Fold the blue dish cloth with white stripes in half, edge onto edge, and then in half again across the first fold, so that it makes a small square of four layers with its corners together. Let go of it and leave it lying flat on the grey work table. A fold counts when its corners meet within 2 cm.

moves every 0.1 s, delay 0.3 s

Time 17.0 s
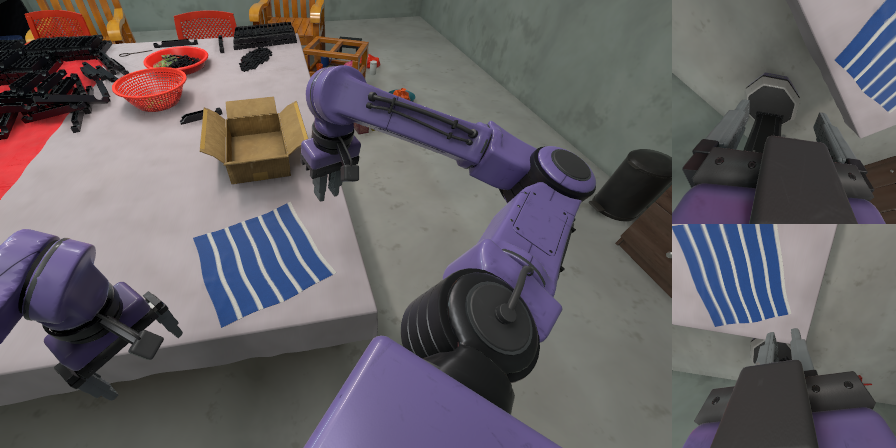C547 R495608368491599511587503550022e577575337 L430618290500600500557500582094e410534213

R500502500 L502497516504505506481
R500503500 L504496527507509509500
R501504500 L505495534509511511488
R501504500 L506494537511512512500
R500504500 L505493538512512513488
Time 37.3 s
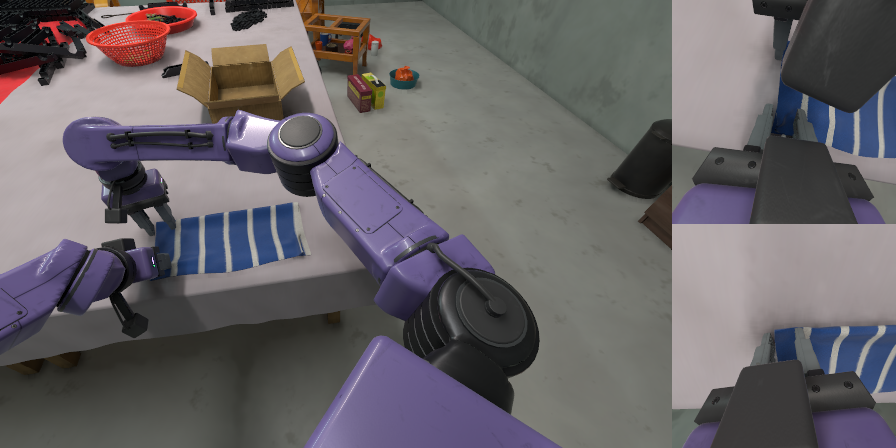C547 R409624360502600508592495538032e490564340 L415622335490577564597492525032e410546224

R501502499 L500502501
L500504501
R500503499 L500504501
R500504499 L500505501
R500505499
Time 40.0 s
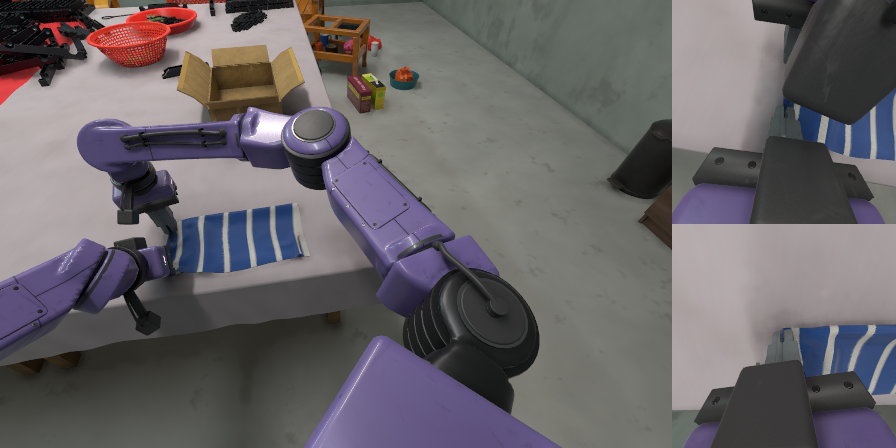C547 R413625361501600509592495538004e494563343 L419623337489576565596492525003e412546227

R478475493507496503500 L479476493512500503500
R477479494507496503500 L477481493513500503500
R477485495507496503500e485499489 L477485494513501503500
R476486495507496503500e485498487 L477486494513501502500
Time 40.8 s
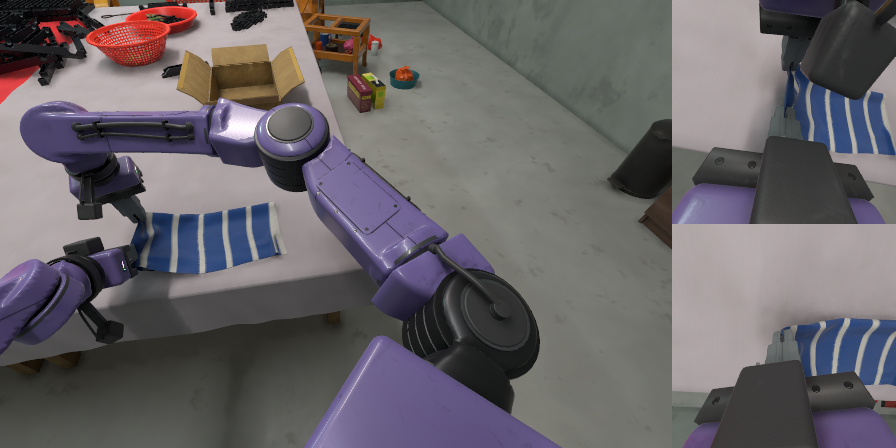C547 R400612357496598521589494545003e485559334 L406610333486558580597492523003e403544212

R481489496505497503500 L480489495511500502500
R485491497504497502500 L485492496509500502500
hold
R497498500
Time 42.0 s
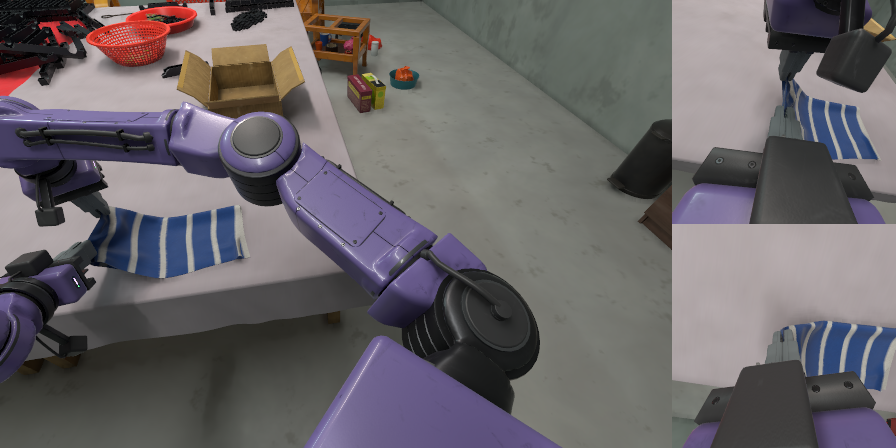C547 R389606355489595530586494550003e479557329 L395604331484539591597491521003e394557202

R549497512488506494500e532497525 L550496512484497497500e540454536
R550498512488506494500e534499525 L550497512484497497500
R549501512490505495500e537501524 L550501512487498497500
R549505512492504496500 L550506512490499497500
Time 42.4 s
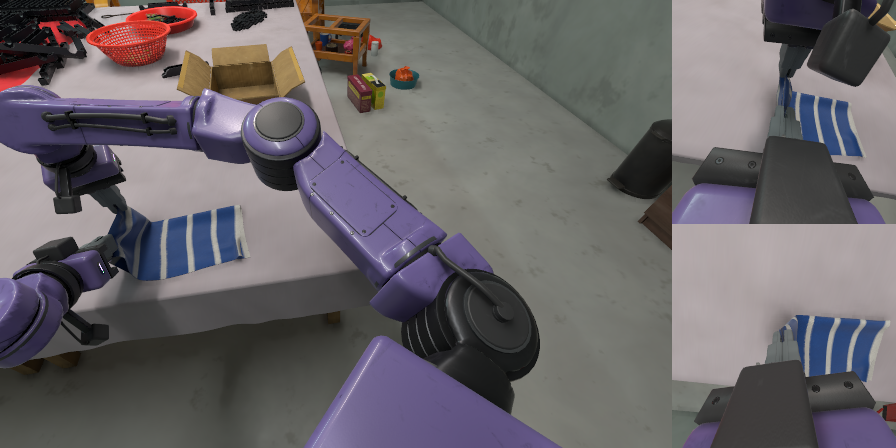C547 R401605358495598521589495546003e489555336 L408603334484550585597491524003e404543212

R547510512495502497500 L548511512
R545514512 L546514512
R540518512 L543517511499500500500
R535520510 L539519511
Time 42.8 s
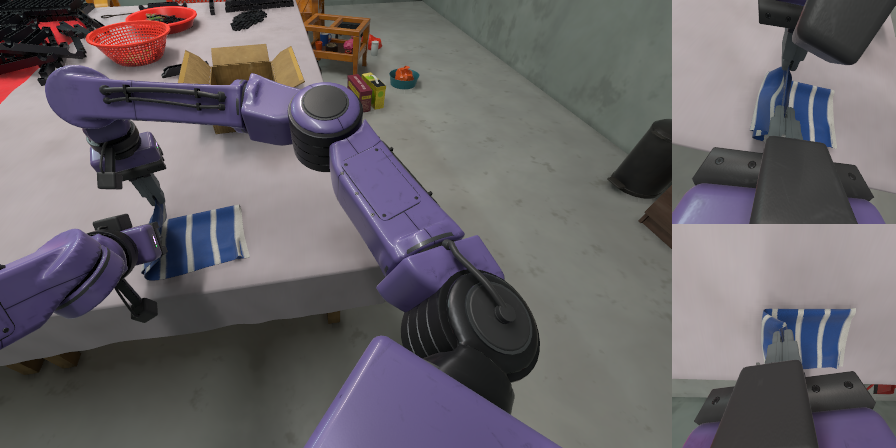C547 R418606362500599511591495541003e503555345 L425604339483563576596492528003e415537223

R528521508e527511510 L535521510
R523522506e523512508 L532522509
R519522505e519512506 L528522507
R516521504e515511505 L524521506e509517515
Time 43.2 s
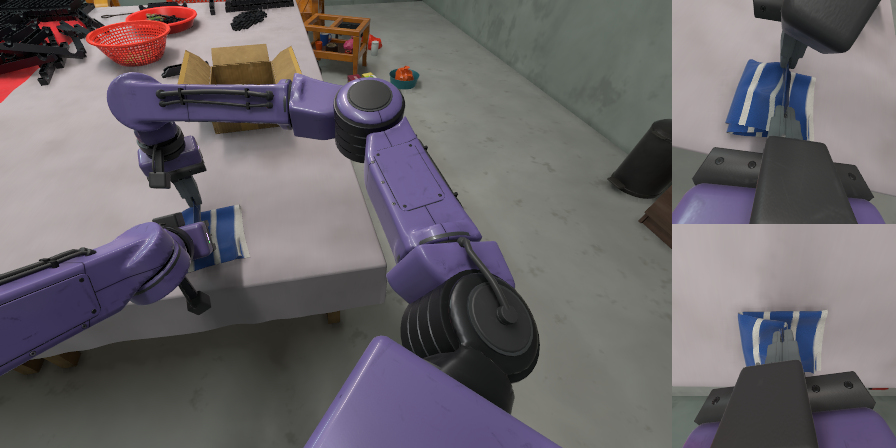C547 R433613366501600509591495541003e515557350 L441611343483564575596492528003e423540232

R512517504 L518517504e503518511
R509512503500500500529 L513513503500500500529e500516508
R505505502 L507506501
R503498501500500500522 L504500500500500500526
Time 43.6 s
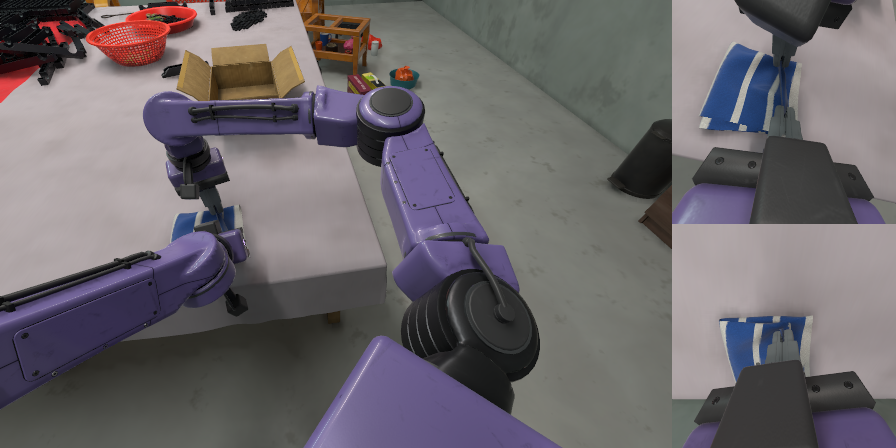C547 R438619368502600509591495541003e521561352 L449618346483564575596492528003e426545237

R506495502 L505497500
R510494504500500500496 L509496501500500500496e500505502
R513496506 L513497501e500507503
R514498507500500500495 L515499501500500500494e501508504
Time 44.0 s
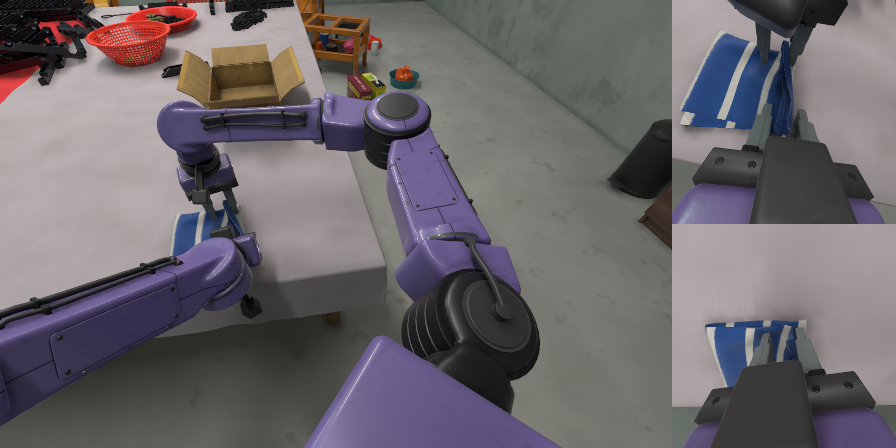C547 R440621369502600509591495541034e523562352 L452620346483564575596492528034e427547238

R513500506 L514500501
R512501505 L512500502
R509505503 L508503502
R506510502 L505506501e499509502
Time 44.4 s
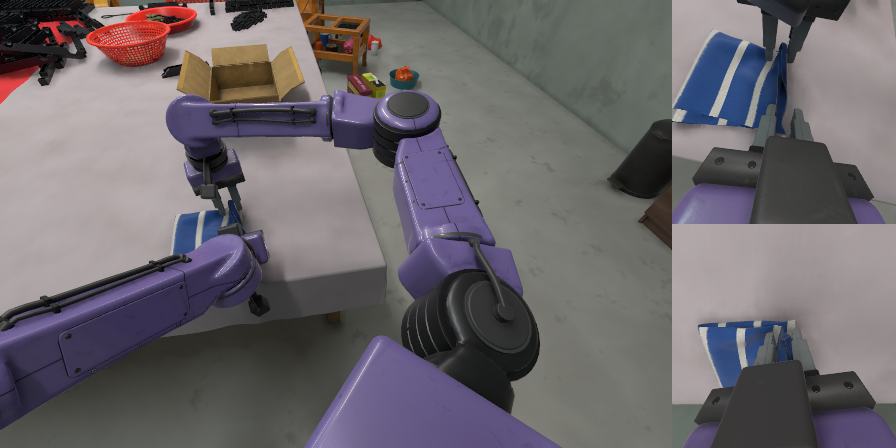C547 R445620371501600509591495541024e527562352 L457619347483564575596493528024e427550240

R502513501 L502508500e495514502
R500512501 L500507500
R500507500
hold
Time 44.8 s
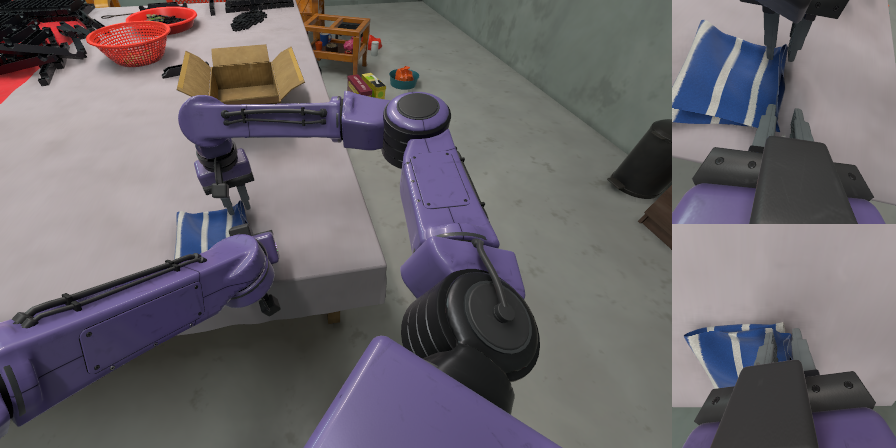C547 R447622372501600509591495541024e529563353 L460621347483564575596493528024e428552241

R500503500 L500503500
R500503500500500500497 L500503500500500499500
R500503500500500499490
R500503500500500499490
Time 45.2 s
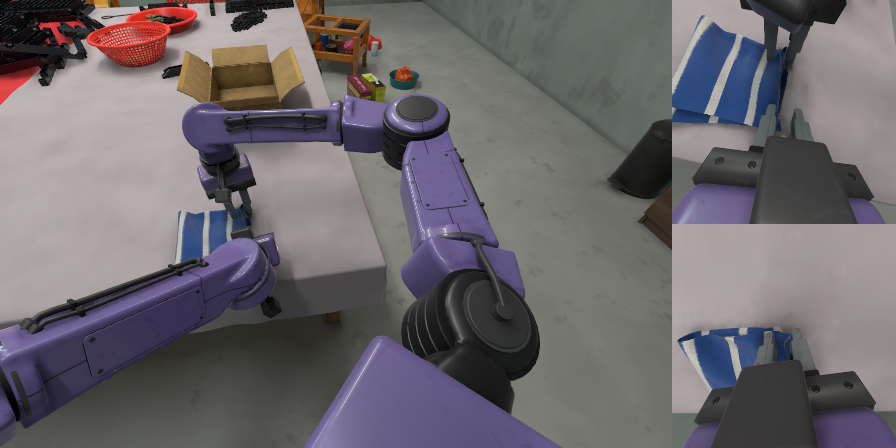C547 R447624372501600509591495541024e529564353 L459622347483564575596493528024e427554241

R500503501500500499509
hold
hold
hold
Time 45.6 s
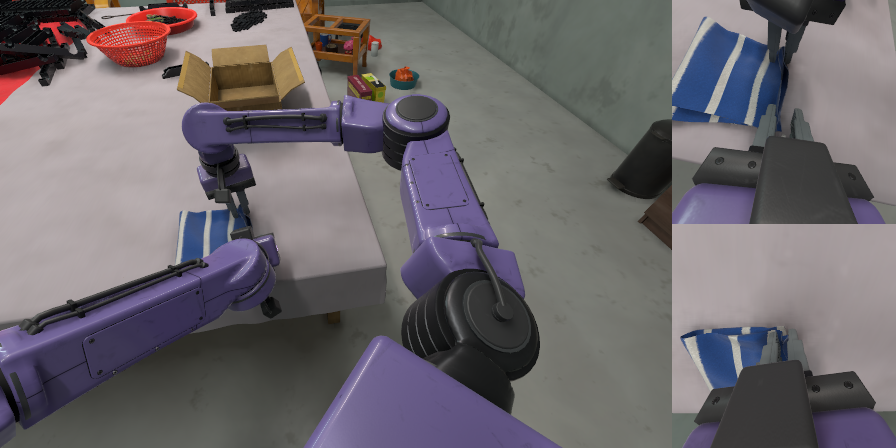C547 R447624372501600509591495541014e529563353 L459622347483564575596492528024e427554241

hold
R500493501 L500493500
R501482501 L499482499499500500503
R503467501500500500503 L495468495
R508457499500500500509e508488498 L489461487500500500506
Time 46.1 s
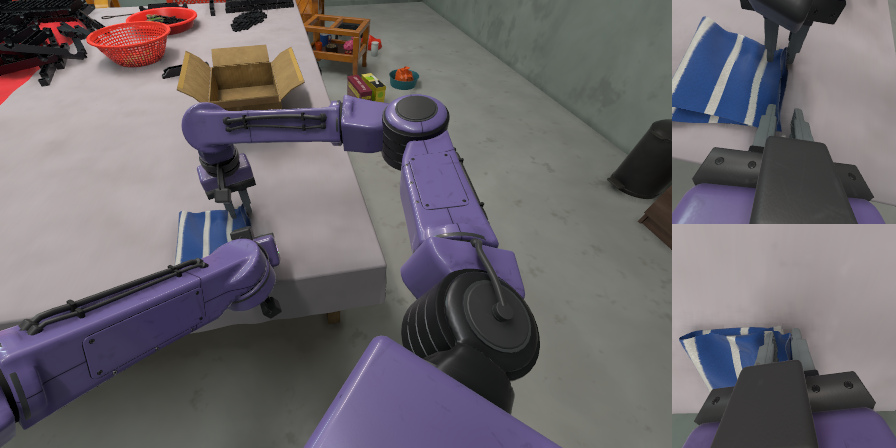C547 R447624372502600509591495541024e529563353 L459621347483564575596492528024e427553241

R516457499e515490498 L478466475
R522464500500500500507e521492498 L469476465500500499507
R526469501e524495498 L463483459
R528471501500500500507 L461486457500500500507
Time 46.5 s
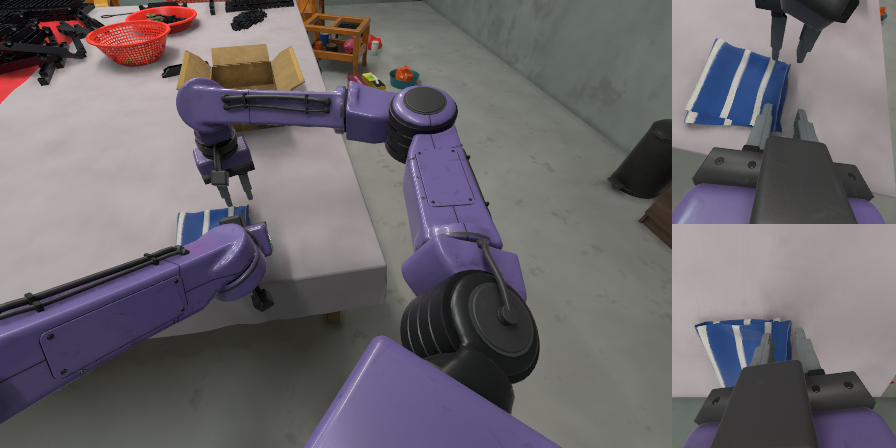C547 R450611372501600509591495541033e532559352 L456609343483564575596492528033e423546235

R529472500 L460487456e467488453
R529473500500501499503 L461488457500500500503e470490452
R524477500 L467490463e477493458
R517483500499500499500 L476493472e484495468
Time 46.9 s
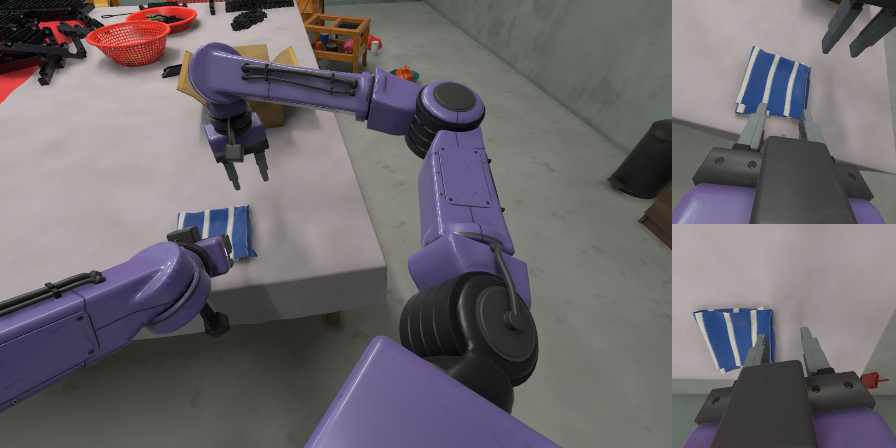C547 R461599373501600509591495541050e541558351 L441603327484564575596492528051e411539220

R510491500 L486497484
hold
hold
hold
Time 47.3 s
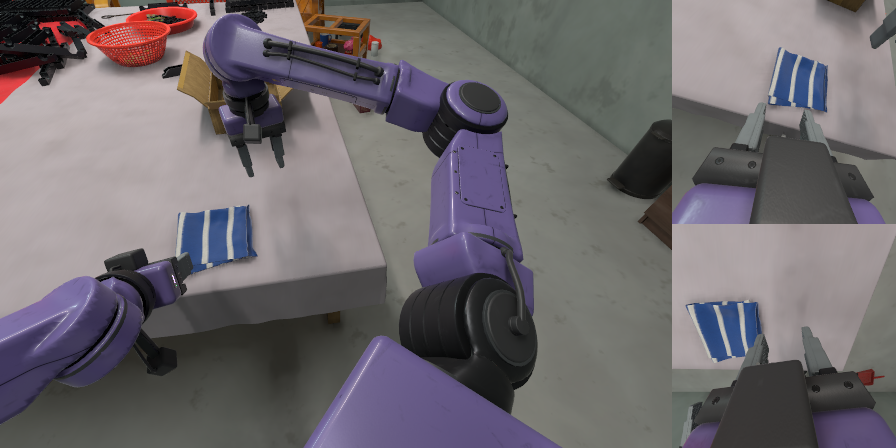C547 R467594373501600509591495541050e546558351 L434601318484564575596492528050e404538208

hold
R495510493499503501495
R489521486498506503486
R482535478497509505500
R478543473496510507491
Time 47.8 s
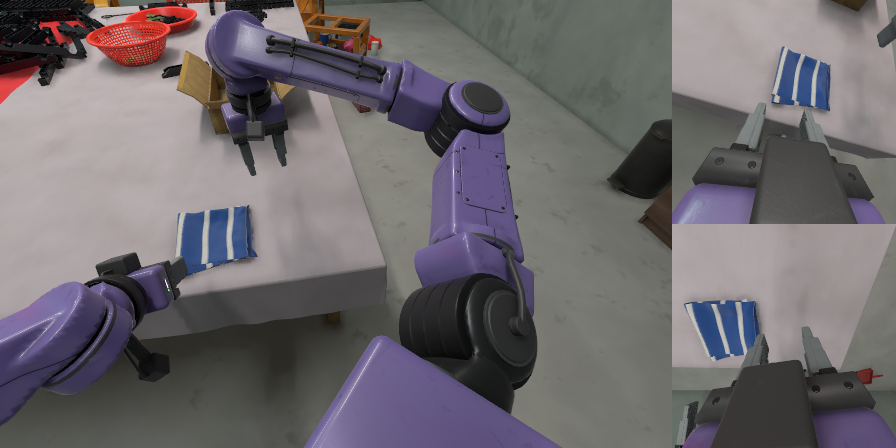C547 R467594373502600508591495541050e546558350 L433601317484564575596492528050e404538207

R476547470495511507500
R477547471496511507500e496514503
R483543479497508506500
R491537487
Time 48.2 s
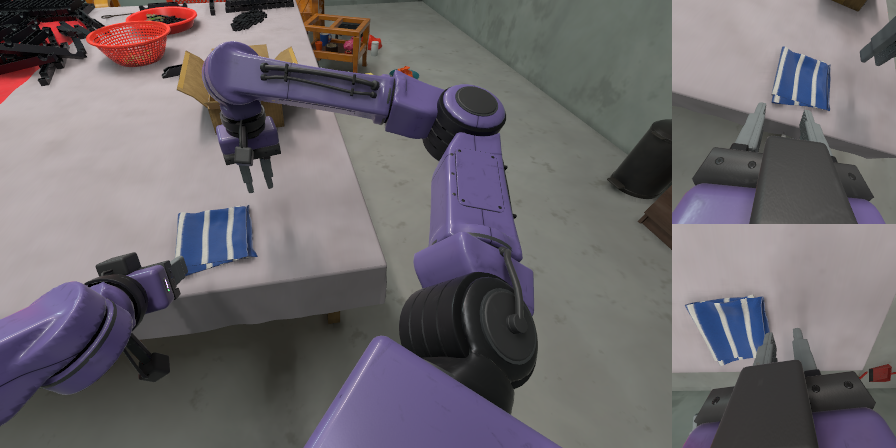C547 R461606365497600505595502531027e545560351 L433601317484564575596492528050e404538207

R497526495
R499518498
R499510500
R500505500
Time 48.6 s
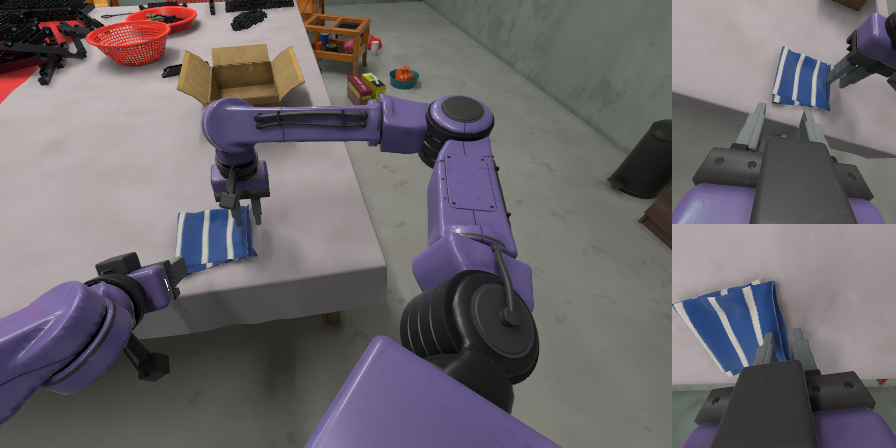C547 R455620358492600502597508523027e544564352 L433601317484564575596492528050e404537207

hold
hold
hold
R496499499499500500500
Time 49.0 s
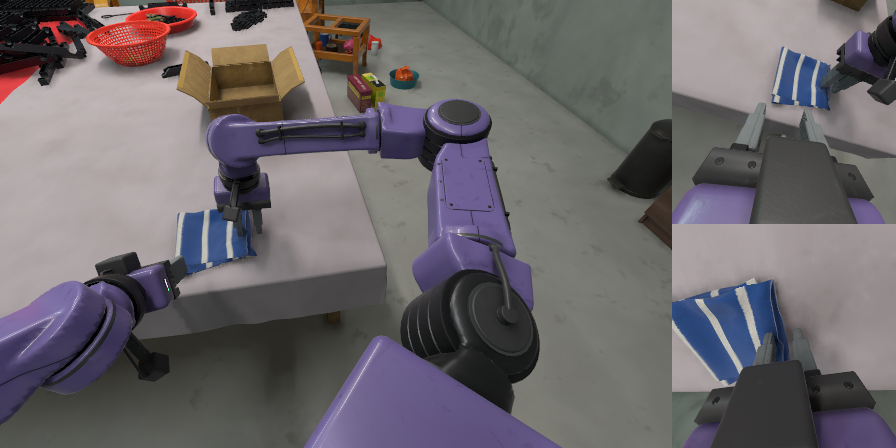C547 R455624358491600502597508523027e544565352 L433601317484564575596492528050e404537207

R492499498499501500473
R491499497
R493498498
R494493498
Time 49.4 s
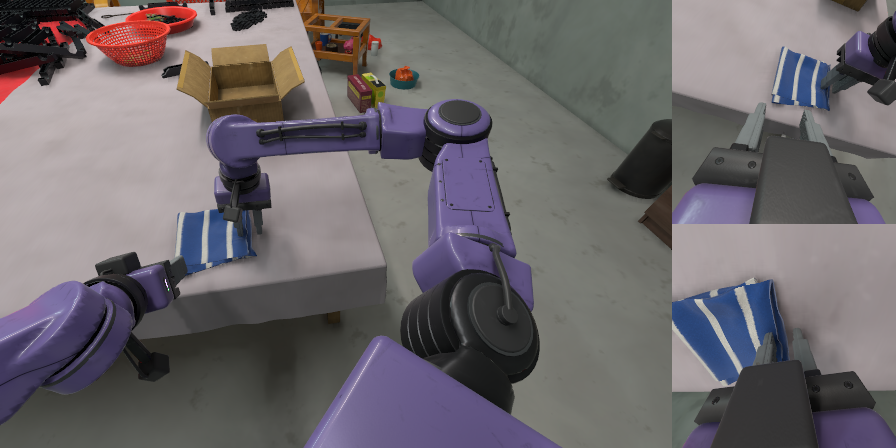C547 R454624358491600501597509523027e543564352 L433601317484564575596492528050e404537207

R492487499
R486481497500499501500
R479477496
R474476494500498500500
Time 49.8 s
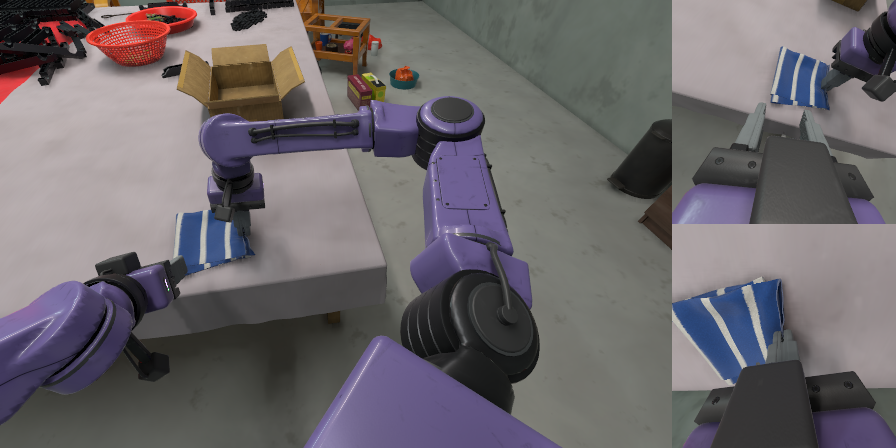C547 R452623357491600501597509522002e540563352 L433601317484564575596492528050e404537207

R471478493500497500500
R474483493e474493499
R480487495
R489493498500499500500
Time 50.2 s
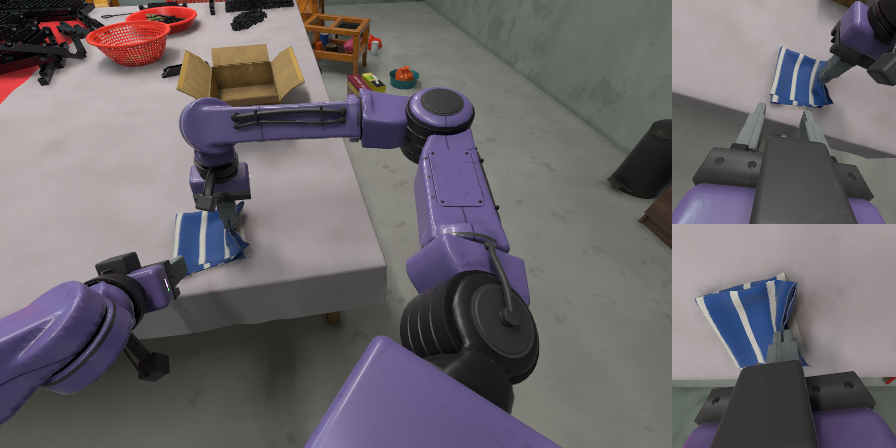C547 R443614355491600501597509524002e532559352 L433601317484564575596492528050e404537207

hold
R499499500
hold
hold
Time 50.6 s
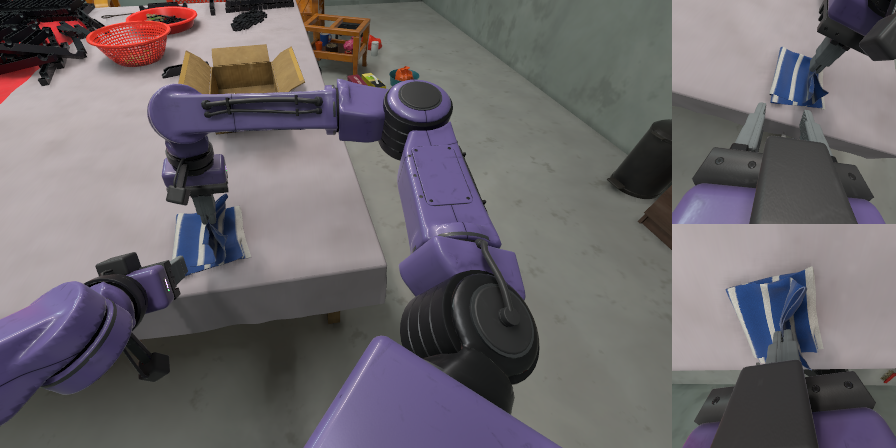C547 R438611354491600501596509526002e527558352 L433601317484564575596492528050e404538207

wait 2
R497490499
R493478497
R489465496501500500500
R485458495
R478458493e476481491
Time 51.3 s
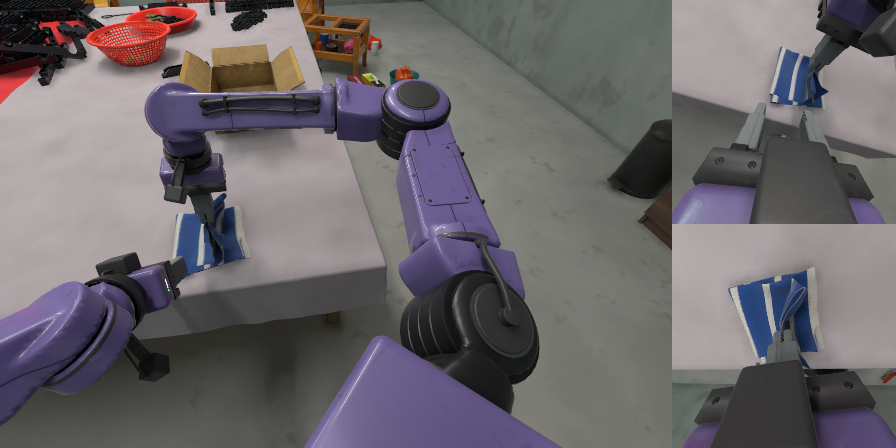C547 R437609354491600500596509526002e526556351 L433601317484564575596492528050e404538207

R470464491e468484489
R461477489e460489487
R457491489
R464510491
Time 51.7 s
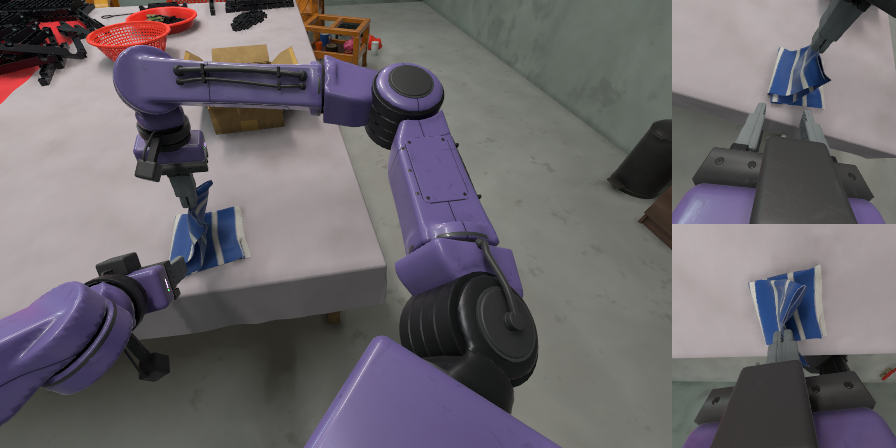C547 R430594352491600501596509526002e518550348 L433601317484564575596492528050e404538207

R478525495
R501531501
R521530506e523515513
R534525509e535515516
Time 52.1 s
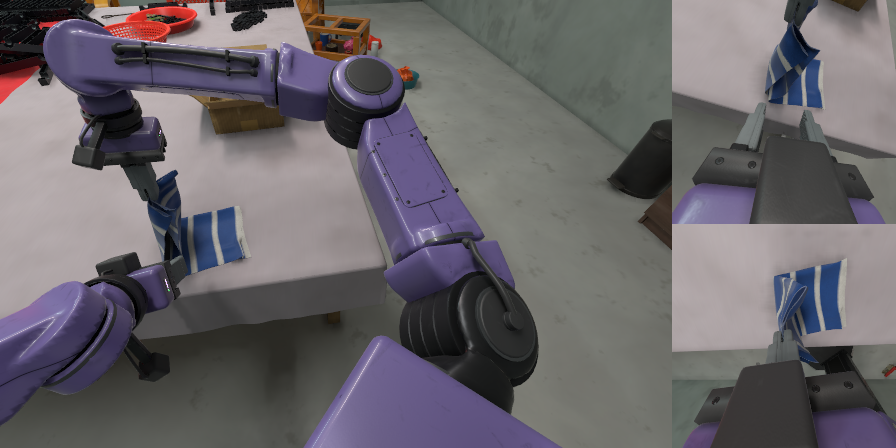C547 R418595349491600501596508526002e506549344 L433601318484564575596492528050e404538207

R539523510
R539521510
R537523509
R533524508
